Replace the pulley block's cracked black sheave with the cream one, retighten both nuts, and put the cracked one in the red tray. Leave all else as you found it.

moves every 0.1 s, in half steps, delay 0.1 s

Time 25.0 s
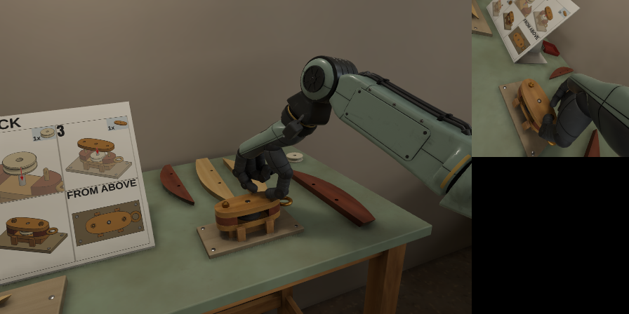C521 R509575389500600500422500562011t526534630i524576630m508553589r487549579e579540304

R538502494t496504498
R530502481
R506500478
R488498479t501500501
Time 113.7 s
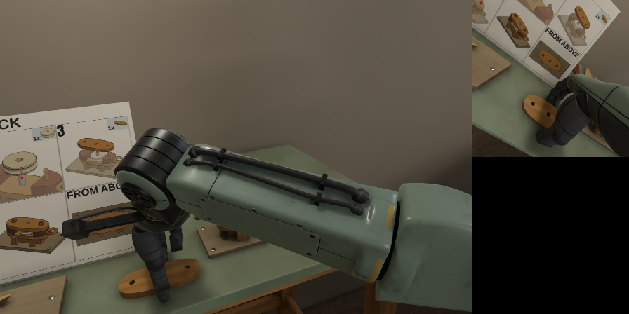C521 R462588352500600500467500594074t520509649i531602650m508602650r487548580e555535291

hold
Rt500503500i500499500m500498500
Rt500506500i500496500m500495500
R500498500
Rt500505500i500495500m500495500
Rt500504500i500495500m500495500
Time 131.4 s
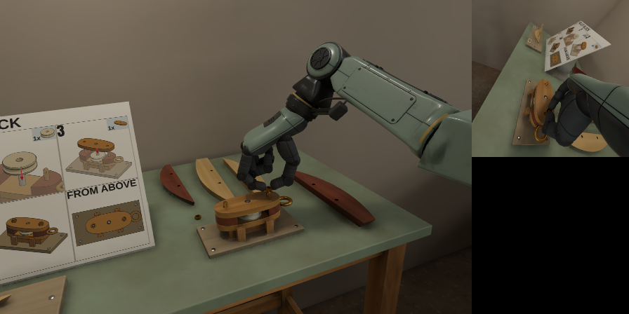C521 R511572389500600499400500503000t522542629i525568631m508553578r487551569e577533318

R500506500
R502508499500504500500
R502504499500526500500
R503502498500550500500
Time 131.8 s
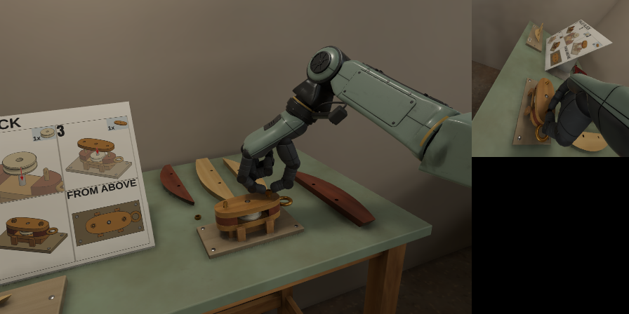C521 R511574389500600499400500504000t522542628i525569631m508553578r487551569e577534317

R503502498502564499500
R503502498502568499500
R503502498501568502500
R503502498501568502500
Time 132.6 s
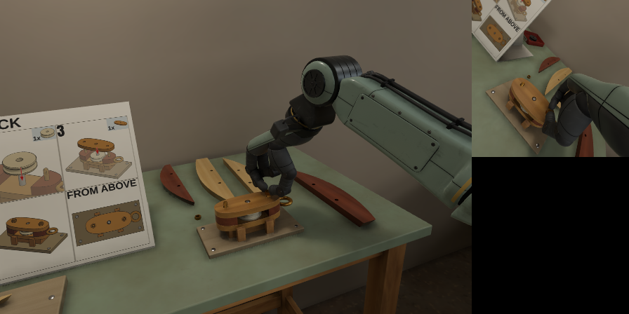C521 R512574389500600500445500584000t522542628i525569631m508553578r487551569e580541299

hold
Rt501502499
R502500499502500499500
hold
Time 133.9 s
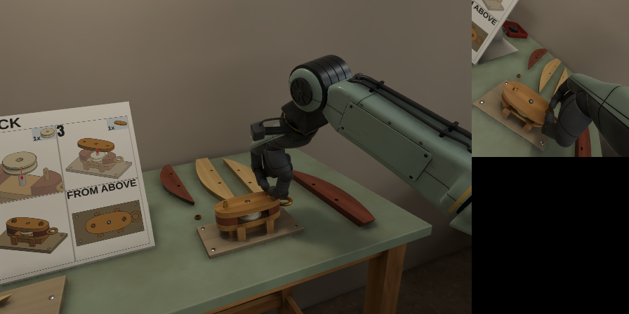C521 R512574389500600500462500592002t523540628i525570631m508553578r487551569e579542297

Rt500496500i499506500m500499506r500498506
Rt500498500m500499508r500499507
R499500498m500500507r500499507
R490502494m500500506r500500505
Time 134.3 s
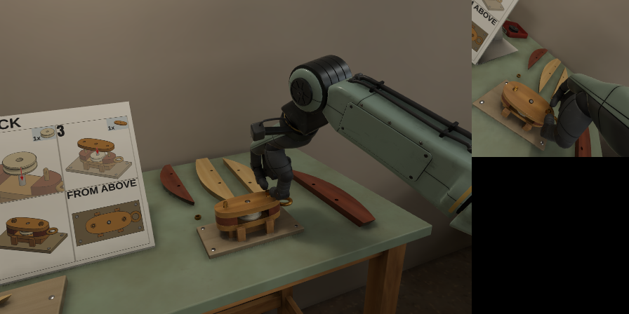C521 R512574389500600500462500592009t523536628i524577631m508552585r487549575e579542297

R480506489
R486504480r500500502
R502502476
R513500486
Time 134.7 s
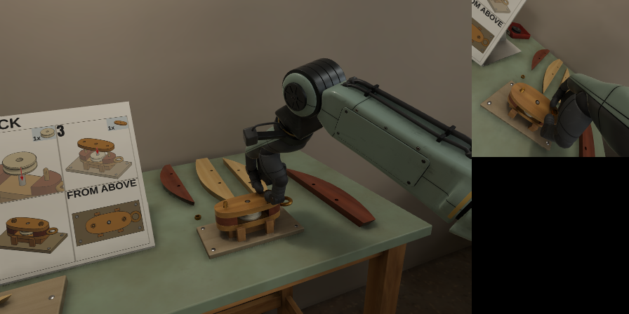C521 R510575385500600501462500592009t523536628i524577631m508552589r487549579e578542296

R520500503
R522500511
R527500510i500497499
R520500523
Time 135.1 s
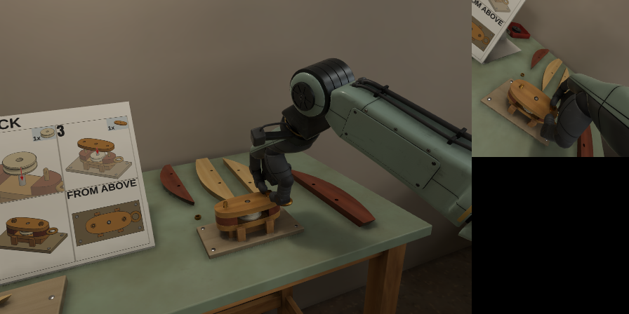C521 R513575386500600501461499592011t523536628i524580632m508552589r487549580e580543295

R502502540i500494498
R485500531i500497499
R481500506i499500500
R479500491500500500500t500501500i500501500
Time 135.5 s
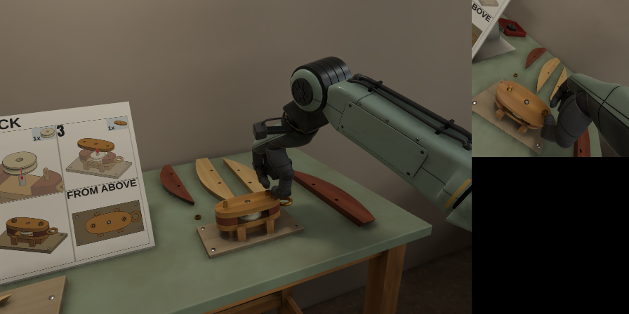C521 R513575392500600500462500592010t521535629i524575630m508552589r487549580e578541299

R476500490
R484500477t503502500
R498500460
R513502470
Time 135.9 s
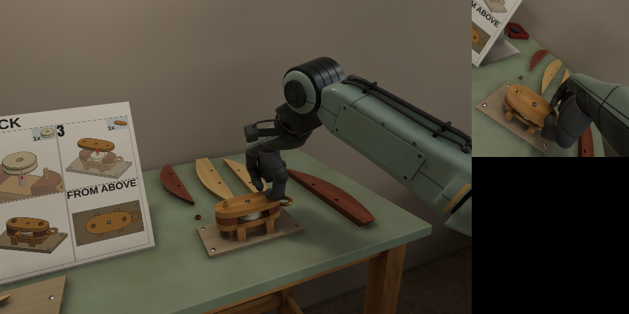C521 R510575387500600500461500592009t522536629i524576630m508552589r487549580e578541298

R519500494
R525500507
R531500510t500499500
R527500528i499498500
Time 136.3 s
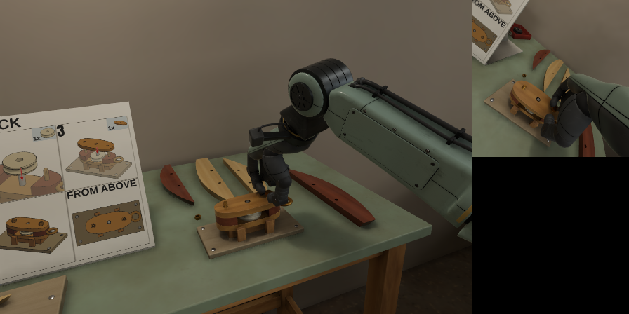C521 R511575385500600500460499592010t523537629i524579631m508552589r487549580e580543295

R512502546i499494499
R491500533
R479500503i500499500
R473500490i500501500
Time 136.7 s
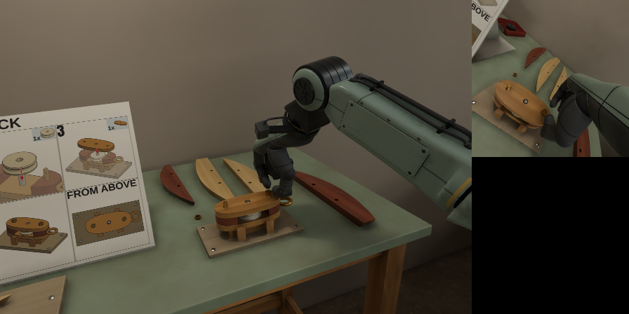C521 R513575392500600500462500592009t522536629i524575631m508552589r487549580e579541299

R476498490t501501500
R486500476t502503499
R500502459t502503499
R514502472
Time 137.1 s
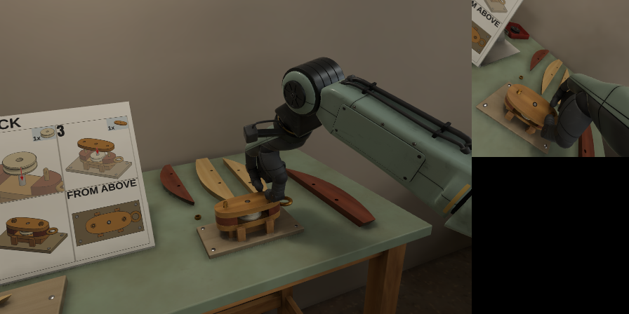C521 R510575387500600500462500592009t522536629i524576631m508552589r487549580e577541298

R520498495t501500500
R522498506t500499500
R527500510
R519500526i500495498
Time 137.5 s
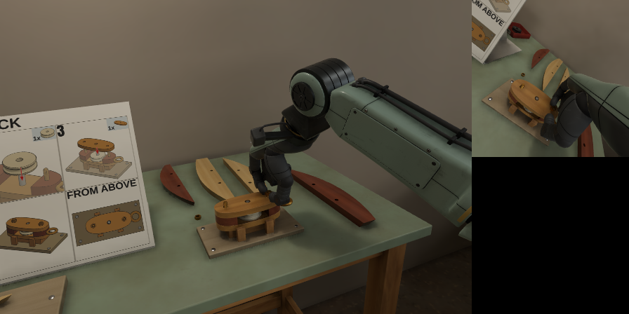C521 R512575385500600500461500592011t523537628i523580632m508552589r487549580e580543295

R502502540
R487500530
R481500506
R477500492i500501500
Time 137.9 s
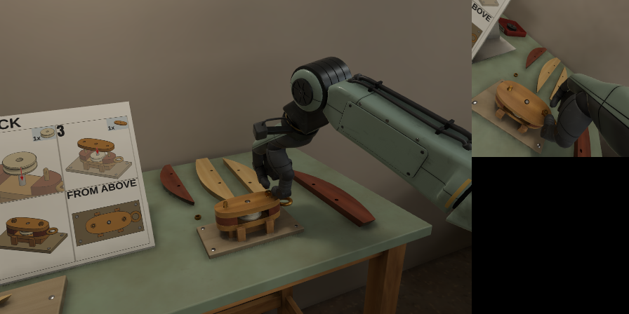C521 R513575391500600500462500592010t521535629i524575630m508552589r487549580e578541299

R476498490
R486498476t503503499
R500500459t502503499
R513502470
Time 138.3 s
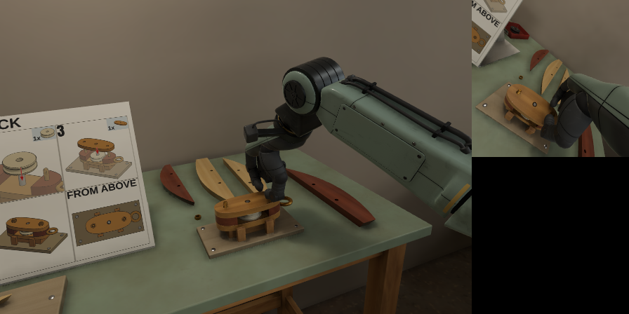C521 R510575387500600500461500592009t523536628i524576630m508552589r487549580e577541298

R519500494t499500500
R525500507i500499500
R531500510
R531500510i499497499
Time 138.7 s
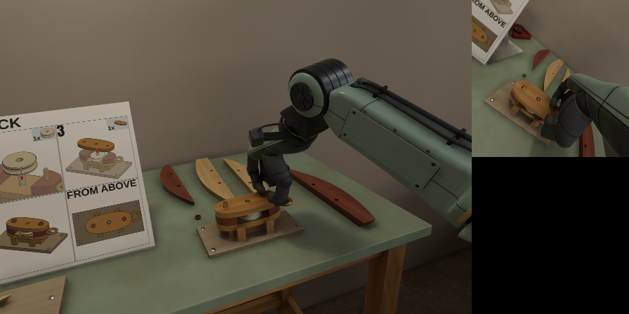C521 R511575385500600500460499592010t522537628i524579631m508552589r487549580e580543295

R524502505i499493498
R508502498i500493498
R497502495
hold
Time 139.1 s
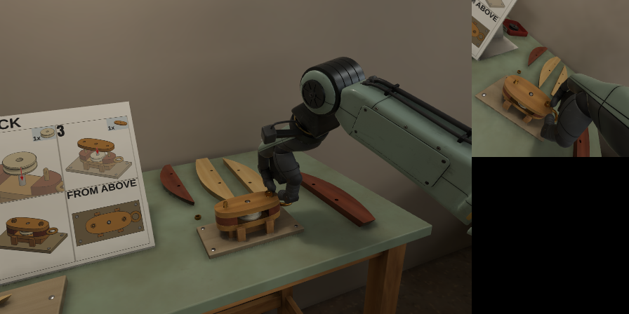C521 R516575386500600500462500592009t522537628i523577631m508552589r487549580e581543295

R490502515i500496498
R484502537
R478500531
R481500506i499501501
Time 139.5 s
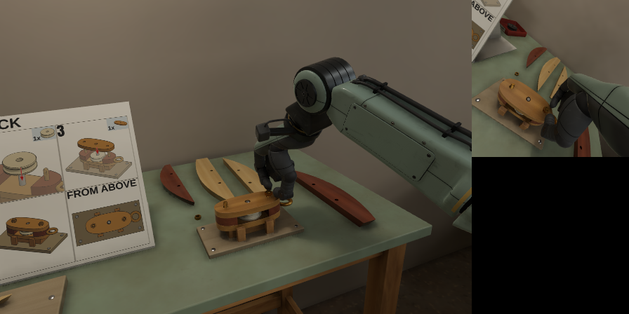C521 R514575391500600500462500592007t522537628i524574629m508552589r487549580e579542298

R481500495t501501500i499502501
R478498494t503502500
R485500478t503502499
R500502459t503502499i500501500
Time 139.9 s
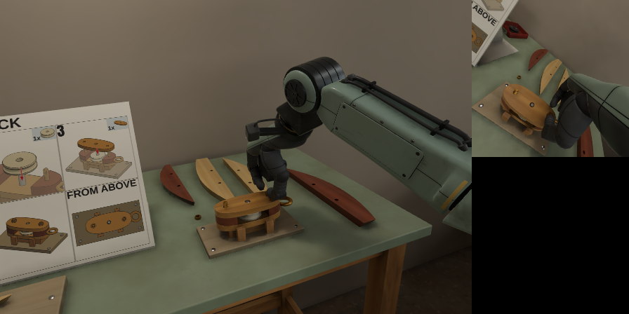C521 R510574389500600500461500592009t521536629i524575630m508552589r487549580e577541299

R515502469
R519498494t499500500
R525500507
R530500513
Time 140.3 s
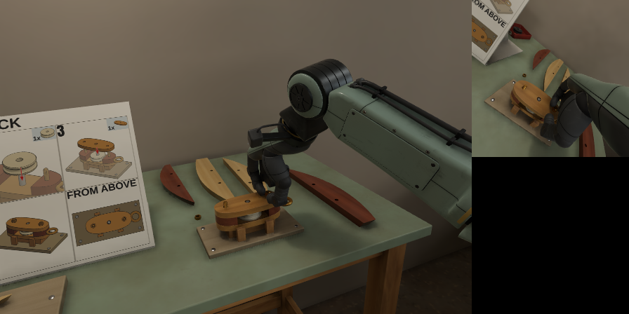C521 R511575384500600500461500592009t523537628i524578631m508552589r487549580e580543295

R527500531i499497499
R516500548i499494498
R494498533
R479500503i500499500
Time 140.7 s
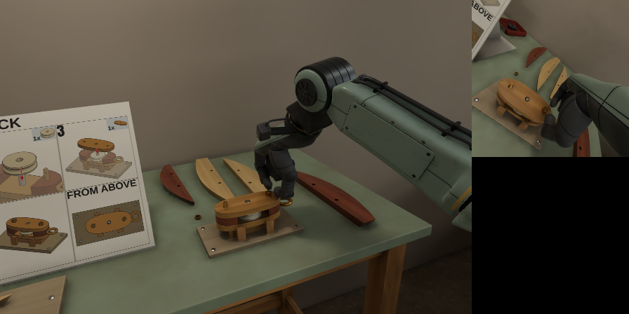C521 R514575392500600500462500592008t522537629i524576630m508552589r487549580e579542298

R473502490i500501500
R473500488t503500500
R486498476t504502499
R501500461
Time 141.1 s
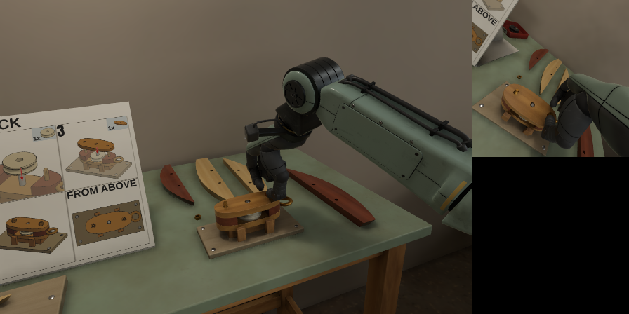C521 R510575389500600500462500592010t521535629i524576630m508552589r487549580e577541299

R514502472
R519500494
R525500507i500499500
R530500513t499500500
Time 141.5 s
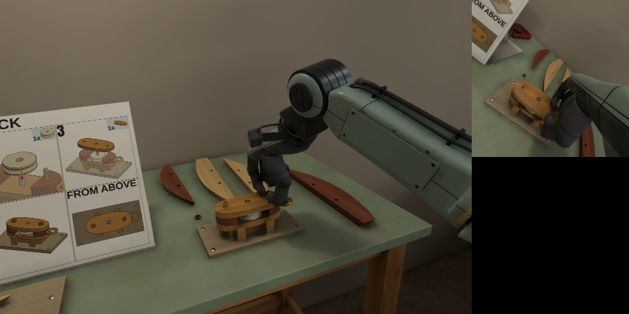C521 R511575384500600500461499592010t523537628i524578631m508552589r487549580e580543295

R526500529i499497499
R515502547
R494500533i500496499
R480500505i500499500
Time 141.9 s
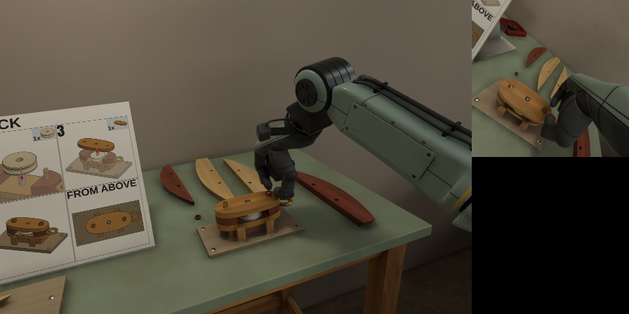C521 R514575391500600500462500592009t522537628i524576630m508552589r487549580e579542298

R473500490i500500501
R473498490t503501500
R484500477i500501500
R500502459
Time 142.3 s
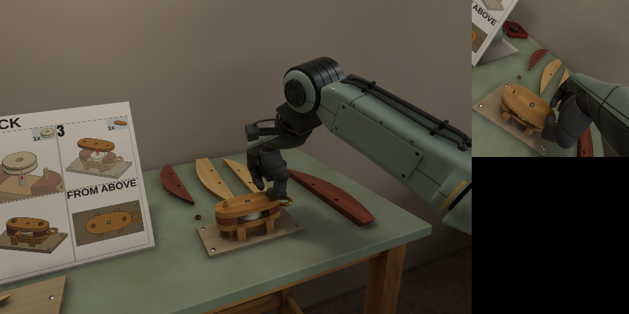C521 R510575388500600500461500592009t522536629i524576631m508552589r487549580e577541298

R514502472
R519498496
R525500507
R530500513
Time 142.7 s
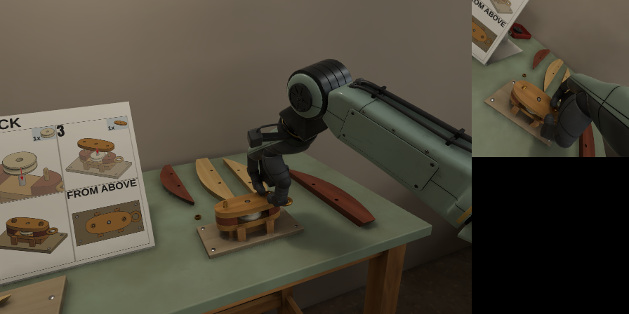C521 R511575384500600500461500592009t523537629i524578631m508552589r487549580e580543295

R527500531
R520500551i499497499
R499498535i499497499
R481498504i500499500
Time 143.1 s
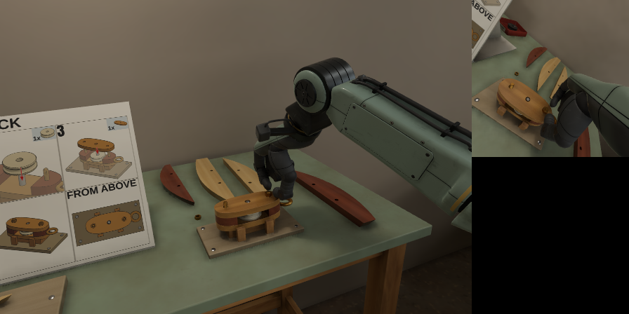C521 R514575392500600500462500592008t523537628i524576630m508552589r487549580e579542298

R473502488
R472500486i500501500
R482500476
R499502462
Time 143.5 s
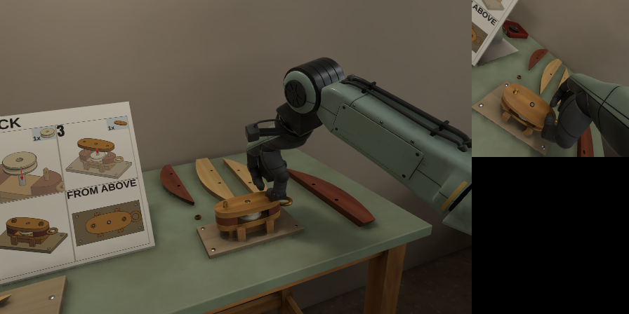C521 R510575389500600500462500592009t522536629i524576630m508552589r487549580e577541299

R514502472
R519498494
R525498507i500499500
R531500510
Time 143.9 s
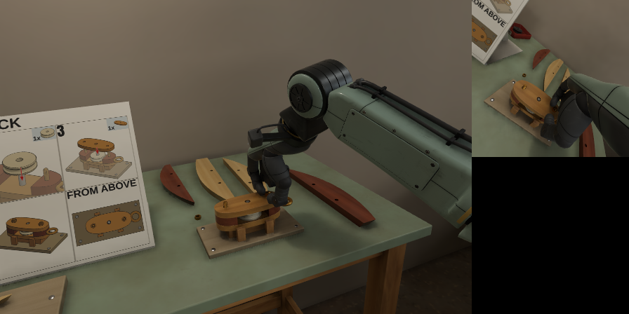C521 R511575384500600500461500592010t523537628i524579631m508552589r487549580e580543295

R530500508i499496499
R520500503i500493498
R505502497
Rt499500500i500495498
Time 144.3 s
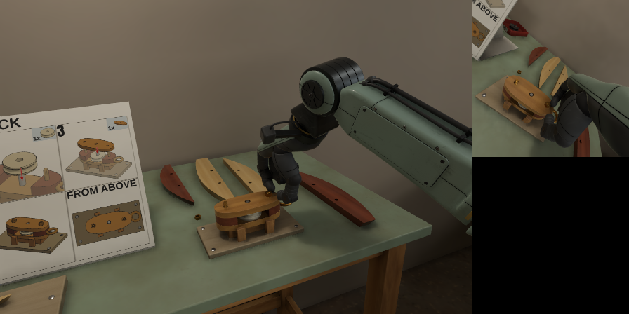C521 R516575386500600500462500592009t523537628i523577631m508552589r487549580e581543295

R495502498
R490502515i500496498
R484502537i500496499
R480500530
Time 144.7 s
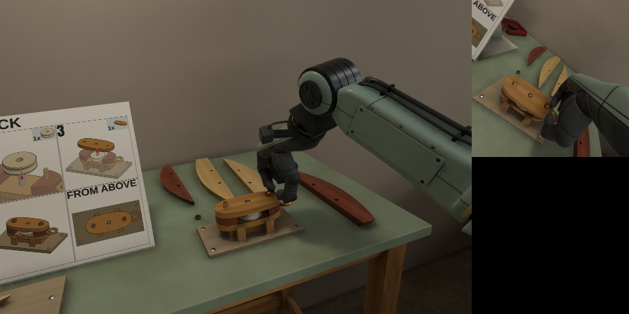C521 R515575388500600500462500592007t522537628i524574629m508552589r487549580e581543296

R481500506i499502501
R480500493
R477498492t503501500
R485498478t503501499i500501500
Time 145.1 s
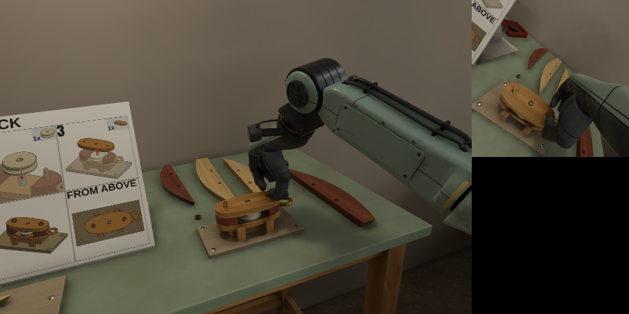C521 R511575390500600500462500592009t520536629i524575630m508552589r487549580e578541299

R499502462
R514502472
R520498495
R525500507t499500500
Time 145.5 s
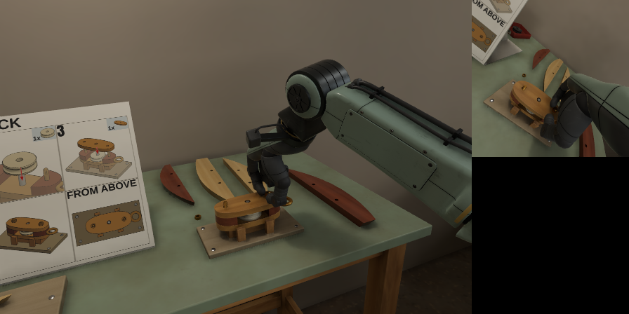C521 R511575384500600500461500592009t523536628i524577631m508552589r487549580e579543295

R530500513
R528500530
R521500550
R499498535i499497499
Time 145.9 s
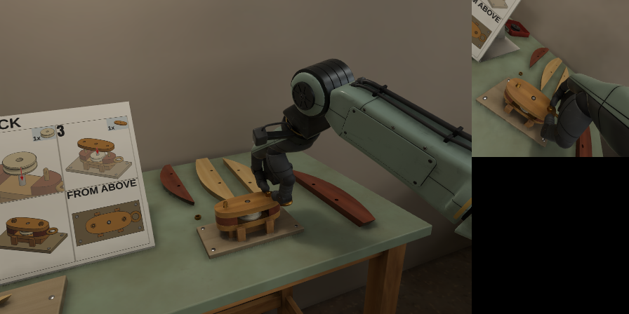C521 R514575390500600500461500592009t522536628i524576630m508552589r487549580e579542298

R480498505i499500500
R473502488
R472500486i500501500
R482500476t505501500
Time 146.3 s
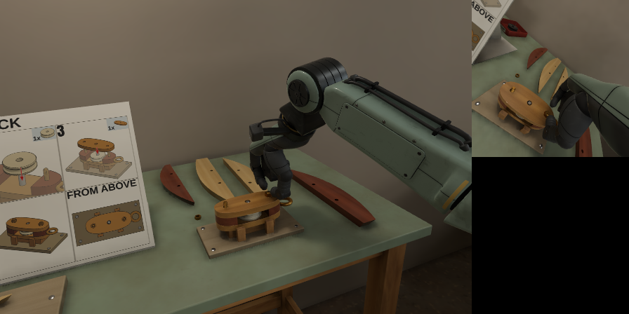C521 R511575390500600500462500592010t519535629i523576630m508552589r487549580e578541299

R501502461
R514502472t501501500
R519498496
R523498508t499500500i500499500
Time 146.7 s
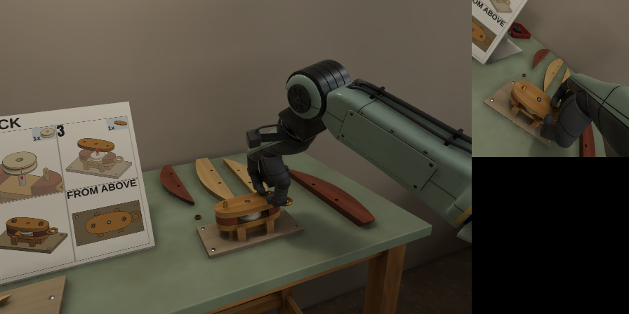C521 R511575384500600500461500592010t523537629i524578631m508552589r487549580e579543295

R530500513i499498500
R526500529i499496499
R509500543
R489498529
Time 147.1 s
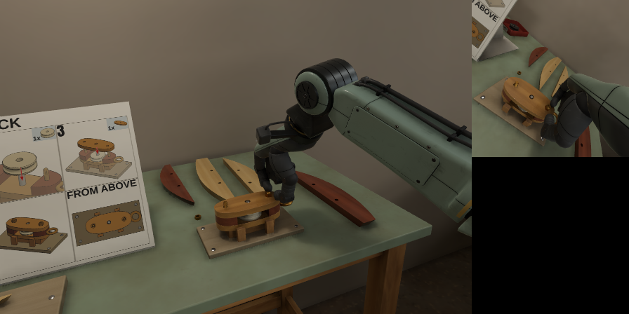C521 R514575389500600500461500592009t522536629i523576631m508552589r487549580e580542296

R479500503i500500499
R476502490i500501500
R476498490
R487498477t503502499
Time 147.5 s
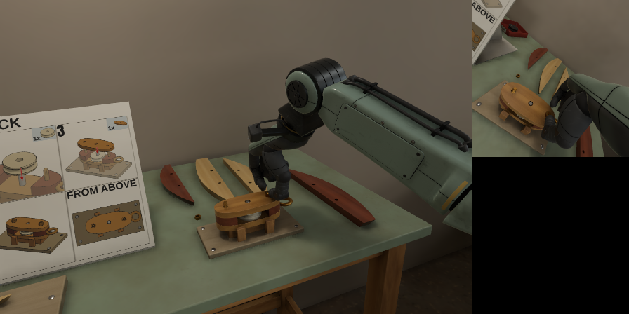C521 R511575390500600500462500592010t520535629i524576630m508552589r487549580e578541299

R501502461
R514502472t501501500
R518498495
R523500508
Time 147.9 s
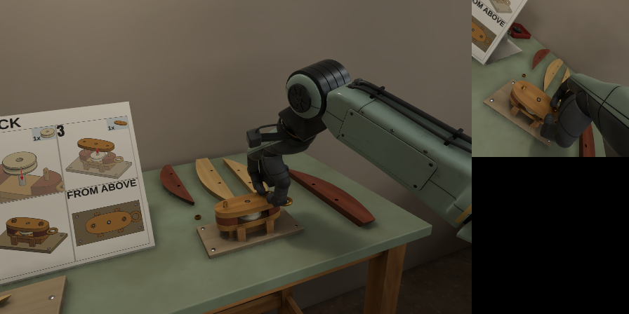C521 R511575384500600500461500592009t523537628i524578631m508552589r487549580e579543295

R530500513t499500500i499497499
R525500527
R508500542i500495498
R489500529
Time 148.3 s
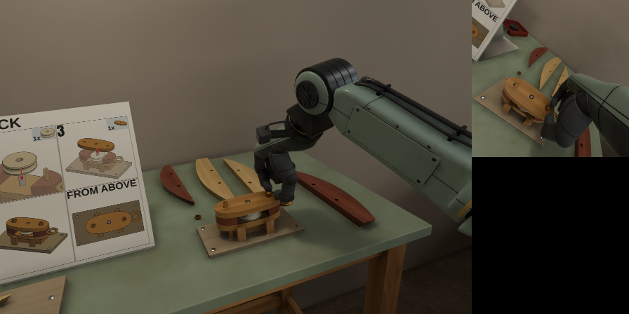C521 R514575389500600500461500592009t522537629i523576631m508552589r487549580e580542296

R479500503i500500501
R476502490i500501500
R477498492t503501500
R487498489t503502499
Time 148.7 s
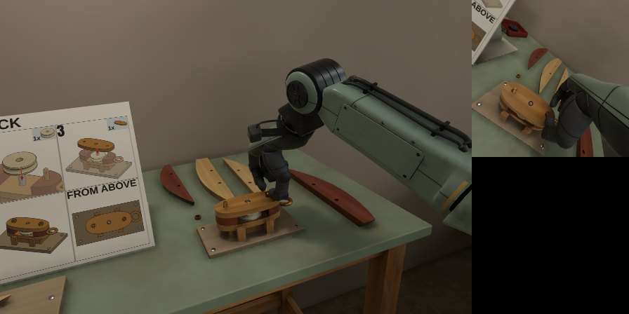C521 R511575390500600500462500592010t520535629i524576630m508552589r487549580e578541299

R499502482
R510502490
R517500502
R513498506t499500500
